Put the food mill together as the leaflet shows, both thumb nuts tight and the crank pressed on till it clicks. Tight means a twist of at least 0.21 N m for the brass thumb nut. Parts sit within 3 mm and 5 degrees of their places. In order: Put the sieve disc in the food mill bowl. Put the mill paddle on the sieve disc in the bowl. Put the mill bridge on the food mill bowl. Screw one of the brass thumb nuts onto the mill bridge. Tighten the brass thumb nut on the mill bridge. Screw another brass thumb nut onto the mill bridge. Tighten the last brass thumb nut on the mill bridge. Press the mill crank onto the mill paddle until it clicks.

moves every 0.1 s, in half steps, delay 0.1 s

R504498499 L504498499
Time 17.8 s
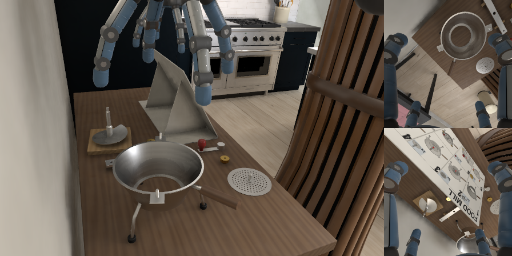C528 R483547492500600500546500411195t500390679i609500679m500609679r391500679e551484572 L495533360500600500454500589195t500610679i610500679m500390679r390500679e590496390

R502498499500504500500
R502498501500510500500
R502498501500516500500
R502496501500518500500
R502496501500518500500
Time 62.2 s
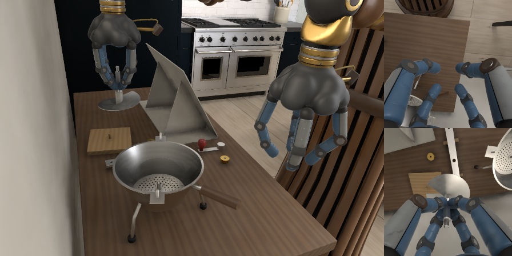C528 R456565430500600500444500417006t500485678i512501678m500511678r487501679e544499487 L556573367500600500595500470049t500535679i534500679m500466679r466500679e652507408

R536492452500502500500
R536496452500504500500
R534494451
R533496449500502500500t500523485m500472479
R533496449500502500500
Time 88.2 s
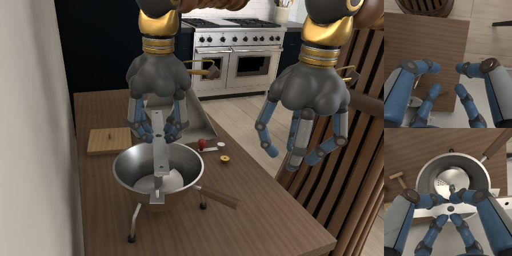C528 R488578384500600501431501427029t500475676i523494675m495523675r478510675e548494469 L556573367500600500595500470049t500535679i534500679m500466679r466500679e652507408

R504508493t498521487
R503504497t498521487
R502498501498500499500t498521487
Rt498521487
Rt498521487
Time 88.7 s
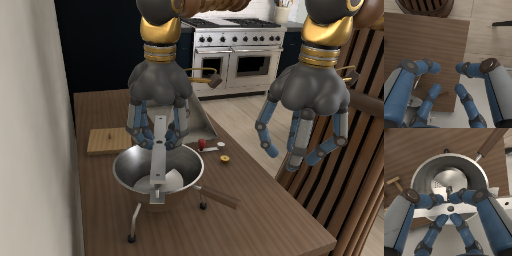C528 R488579382500600500429500430029t500475676i523494675m495523675r478510675e547493468 L556573367500600500595500470049t500535679i534500679m500466679r466500679e652507408

Rt498521487
Rt498521488
Rt498521488
R499498504t498521487
Rt498521487
Rt498521487
Rt498521487
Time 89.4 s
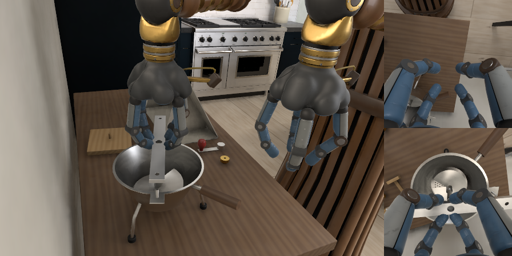C528 R488579382500600500429500430029t500475676i523494675m495523675r478510675e547493468 L556573367500600500595500470049t500535679i534500679m500466679r466500679e652507408

Rt498521487
R501500502t498521487
R501504502t498521488
R501506502498500499500t498521488
R501508504496500501500t498521487
R501512504496500501500t498521487
R501514504t498521487
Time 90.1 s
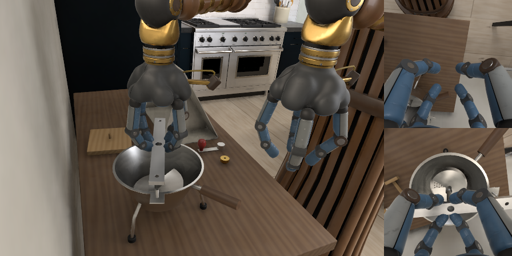C528 R488582382500600499429499430029t500475676i523494675m495523675r478510675e548494469 L556573367500600500595500470049t500535679i534500679m500466679r466500679e652507408

R499512504t498521487
R501510504t498521487
R501508502t498521487
R501506502t498521488
R501502502t498521488
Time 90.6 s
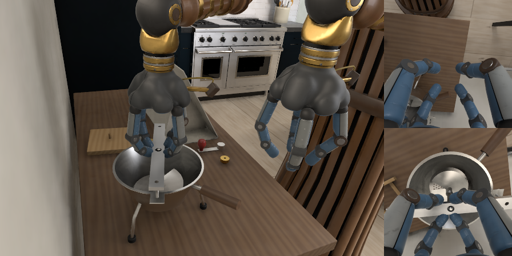C528 R488585383500600498429499430029t500475676i523494675m495523675r478510675e547494468 L556573367500600500595500470049t500535679i534500679m500466679r466500679e652507408

Rt498521487
Rt498521487
Rt498521487
Rt498521487
R501498502t498521487
R502500501t498521487
R504502501t498521487
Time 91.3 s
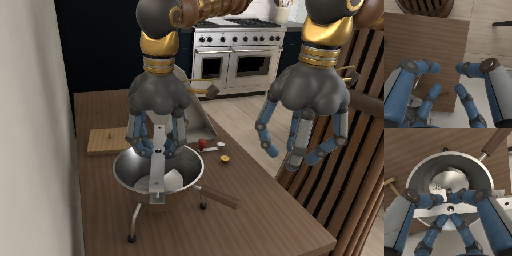C528 R488586382500600498429499430029t500475676i523494675m495523675r478510675e547493468 L556573367500600500595500470049t500535679i534500679m500466679r466500679e652507408

R503502503t498521487
R501504502t498520487
R501504502t498520488
R501504502t498520488
R501502504t498520488
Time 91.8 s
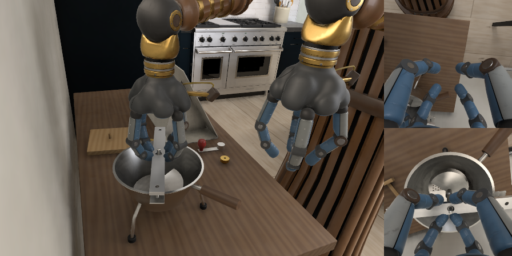C528 R488588382500600498429499430029t500475676i523494675m495523675r478510675e547493468 L556573367500600500595500470049t500535679i534500679m500466679r466500679e652507408

R501502504t498520488
R501502502t498520488
R502502501t498520488
R502500501t498520488
R501500502t498520488
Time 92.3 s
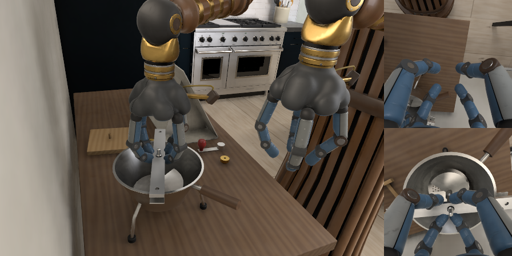C528 R488589382500600498429499430029t500475676i523494675m495523675r478510675e547493467 L556573367500600500595500470049t500535679i534500679m500466679r466500679e652507408

Rt498520488
Rt498520488
Rt498520488
Rt498520488
R501500502t498520488
R503504505t498520488
R503506505t498520488
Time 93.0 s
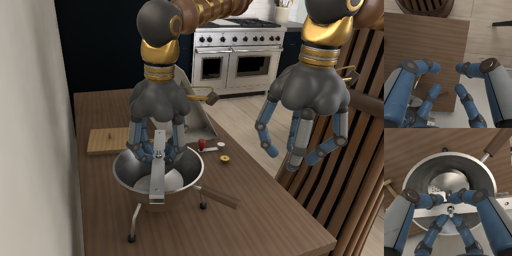C528 R488590382500600498429499430029t500475676i523494675m495523675r478510675e547493467 L556573367500600500595500470049t500535679i534500679m500466679r466500679e652507408

R503506503t498520488
R501506502t498520488
R501506502t498520488
R501504502t498520488
R501502502t498520488
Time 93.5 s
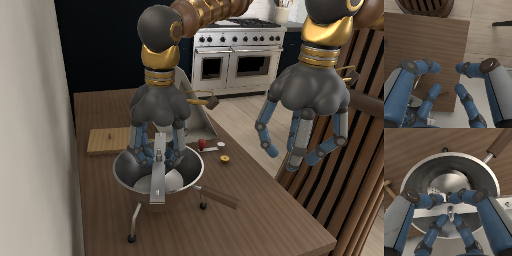C528 R488592382500600498429499430029t500475676i523494675m495523675r478510675e547493467 L556573367500600500595500470049t500535679i534500679m500466679r466500679e652507408

R501502502t498520488
Rt498520488
R501502502t498520488
Rt498520488
Rt498520488
Rt498520488
Rt498520488
Rt499511494i488511494m510489494r512492494
Rt500501500i499500500m500499500r501500500
Rt500499500i501500500m500501500r499499500
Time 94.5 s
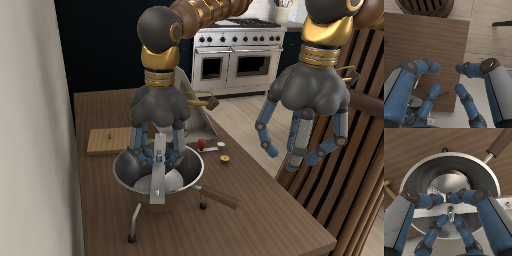C528 R488592382500600498429499430029t500475676i523494675m494524675r478511675e546492466 L556573367500600500595500470049t500535679i534500679m500466679r466500679e652507408

Rt500498500i502500500m501501500r498498500
Rt500498500i502501500m502502500r498498500
Rt500498500i503501500m502502500r497498500
Rt500489501i513504502m504512502r486496502
Rt500483502i519505503m505518503r480495503
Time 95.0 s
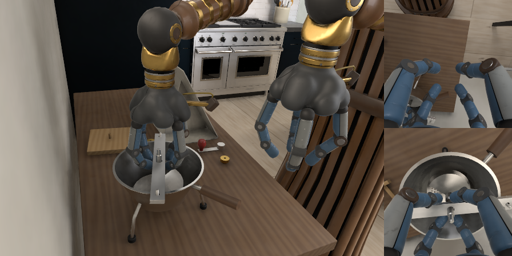C528 R488593382500600498429499430037t500471677i527493676m495527676r474510675e546492466 L556573367500600500595500470049t500535679i534500679m500466679r466500679e652507408

Rt500488501i514505502m504514502r483491503
Rt500496501m502507501r492493502
Ri501502501r499496501
hold
R501492502r501499500
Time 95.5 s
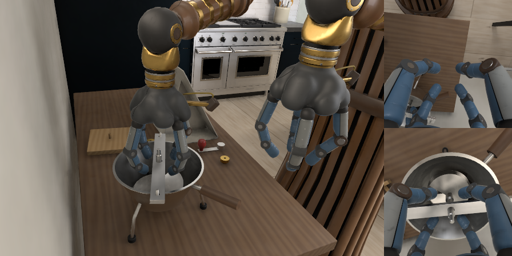C528 R488593382500600498429498430065t500458679i543499679m499542678r457501679e546492466 L556573367500600500595500470049t500535679i534500679m500466679r466500679e652507408

R501480504i500501500r500499500
R501466504502500501500m501500501
R501456504
R499452502502498499500
R499452502502498499500
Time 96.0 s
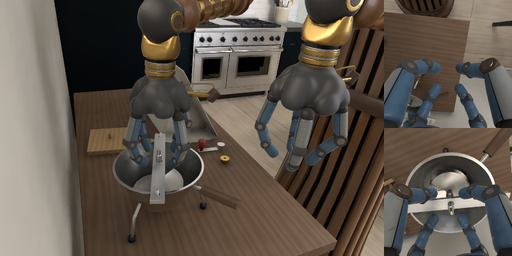C528 R488585383500600499429499430065t500458679i542500679m500543679r457500679e548494468 L556573367500600500595500470049t500535679i534500679m500466679r466500679e652507408

R502456501
R504462501502498501500
R503474503
R501488502502500499500
hold
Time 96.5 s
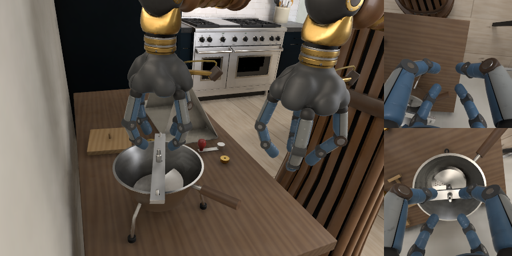C528 R488576383500600500430500429065t500458679i542500679m500543679r457500679e548494469 L556573367500600500595500470049t500535679i534500679m500466679r466500679e652507408

R501498502500500500500
hold
hold
R500498508500494500500t500504500i495500500m500494500r505500500
R498496516500486500500
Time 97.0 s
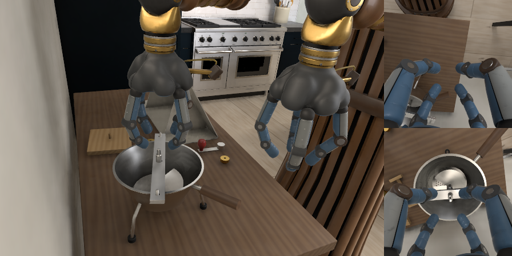C528 R488576383500600501430500428065t500458679i542500679m500542679r457500679e548494469 L556573367500600500595500470049t500535679i534500679m500466679r466500679e652507408

R497494520500482500500t500504500i495500500m500494500r505500500
R497492520500482500500t500501500i497500499m500497499r502500499
R496492522500480500500t500506498i490500496m500490496r510500497
R496492522500480500500t500501500i498500499m500498499r501500500
R498494522500478500500t500504499i494500498m500493498r506500498
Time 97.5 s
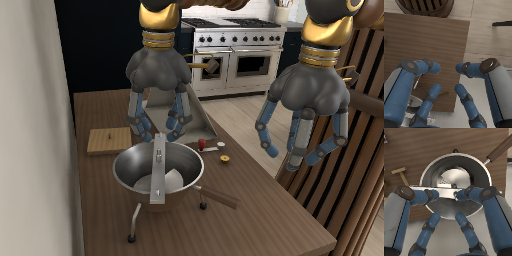C528 R487574387500600501444500417047t500465678i533500677m500532677r467500677e548496473 L556573367500600500595500470049t500535679i534500679m500466679r466500679e652507408

R495494526500476500500t500499501i504500502m500504502r497500502
R495496528500476500500t500501500i499500500m500499500r502500500
R495496528500476500500t500499501i504500502m500505502r497500502
R494496529500474500500
R494496529500474500500
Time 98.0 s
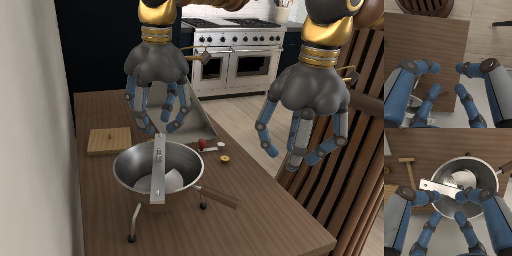C528 R485573394500600500464500407049t500465678i534500678m500533678r466500678e549498478 L556573367500600500595500470049t500535679i534500679m500466679r466500679e652507408

R494498529500472500500
R496498530500472500500
R495500532500472500500
R495502534502470501500
R494502536502468501500
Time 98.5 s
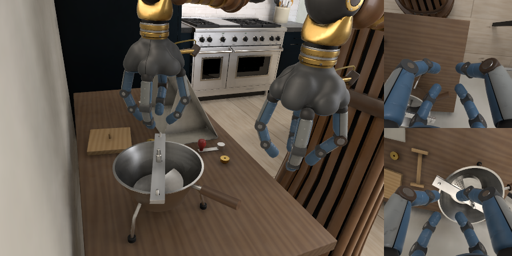C528 R483573402500600500491500400051t500465679i536500679m500535679r465500679e551500483 L556573367500600500595500470049t500535679i534500679m500466679r466500679e652507408

R494500536500468500500
R494502536500468500500
R494500538500468500500
R494500538500468500500
R496500538500466500500
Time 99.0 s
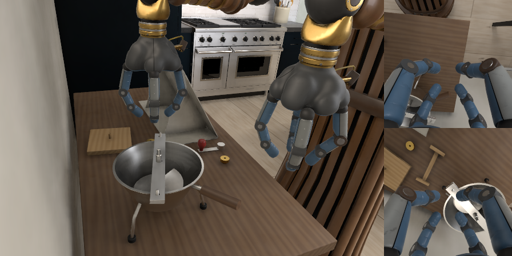C528 R481573411500600500522500402051t500465679i536500679m500535679r465500679e553502488 L556573367500600500595500470049t500535679i534500679m500466679r466500679e652507408

R494498538500466500500
R492498537500466500500
R492498537502466501500
R494502538502464501500
R496502538500464500500
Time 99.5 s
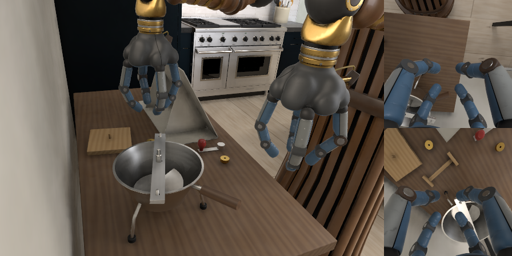C528 R479574422500600500556500417051t500465679i536500679m500535679r465500679e555503493 L556573367500600500595500470049t500535679i534500679m500466679r466500679e652507408

R496500538500464500500
R495498540499464502500
R495498542499464502500
R493500540502464501500
R494502538502464501500
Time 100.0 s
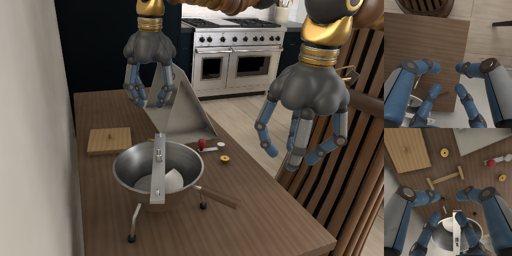C528 R477574432499600499579500438051t500465679i536500679m500535679r465500679e559505498 L556573367500600500595500470049t500535679i534500679m500466679r466500679e652507408

R494502536500464500500
R494500536500464500500
R492498537500464500500
R491500539502464501500
R493500540502464501500
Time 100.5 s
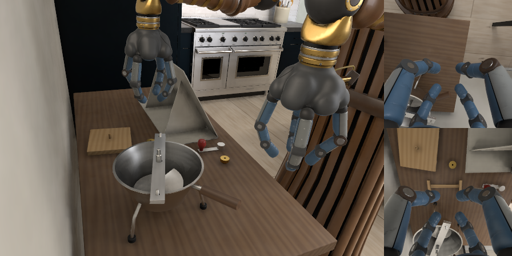C528 R475574442500600499595500469051t500465679i536500679m500535679r465500679e561506501 L556573367500600500595500470049t500535679i534500679m500466679r466500679e652507408

R494500538500464500500
R495502534500464500500
R496504530500468500500
R497510526500478500500
R500516523500490500500
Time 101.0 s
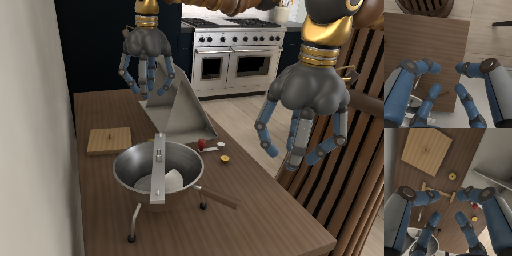C528 R473575451500600499600500501051t500465679i536500679m500535679r465500679e563506503 L556573367500600500595500470049t500535679i534500679m500466679r466500679e652507408

R501520519
R500522515
R501526511
R504528507
R503528505
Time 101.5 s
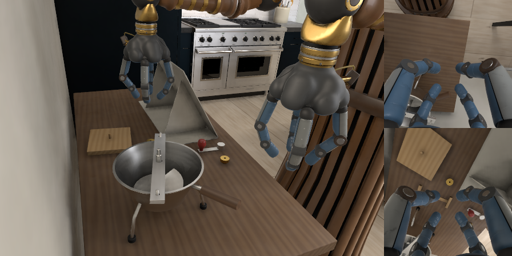C528 R472582455501600499600499504051t500465679i536500679m500535679r465500679e564506503 L556573367500600500595500470049t500535679i534500679m500466679r466500679e652507408

R503530503
R503530503
R503530503
R503530503
R506532502
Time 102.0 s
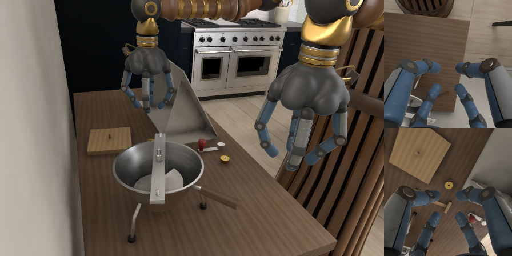C528 R472591456501600499600499504051t500465679i536500679m500535679r465500679e563506503 L556573367500600500595500470049t500535679i534500679m500466679r466500679e652507408

R504530501
R503526503
R503524503
R501526502
R502526501
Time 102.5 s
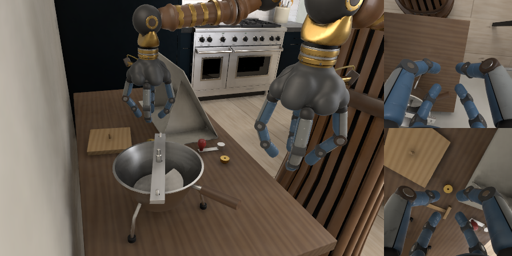C528 R473600456501600499600499504051t500465679i536500679m500535679r465500679e562506503 L556573367500600500595500470049t500535679i534500679m500466679r466500679e652507408

R502522499
R502520501
R502520501
R502520501
R502518501
